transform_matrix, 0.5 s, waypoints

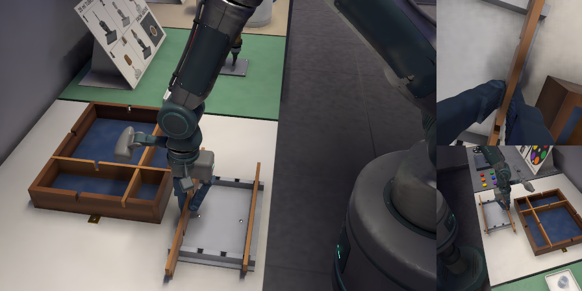R 510 28 887, 0 0 -100, 99 15 0, 7. Camera 242 648 1597, 23 -74 -63, -95 -31 1
matrix: -0.150 0.989 0.000 0.510 0.989 0.150 0.002 0.028 0.002 0.000 -1.000 0.887; gripper: 0.007

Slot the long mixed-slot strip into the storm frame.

matrix: -0.151 0.989 -0.004 0.512 0.989 0.151 0.001 0.028 0.002 -0.003 -1.000 0.900; gripper: 0.000
